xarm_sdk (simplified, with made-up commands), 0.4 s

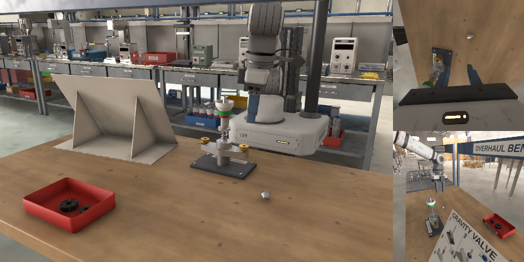R 553 139 211, -7 -12 -99, 96 27 -10, 42. Base. Camera 1275 421 420, -81 -50 -31, -52 85 -1
arm.set_servo_cartesian([553.2, 139.0, 210.7, -174.3, 5.6, 106.3])
arm.set_gripper_position(324)
base.move(0.0, 0.0, 0.0)

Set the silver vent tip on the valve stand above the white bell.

arm.set_servo_cartesian([561.2, 149.0, 188.8, -170.5, 11.9, 93.1])
base.move(0.2, 0.0, 0.0)
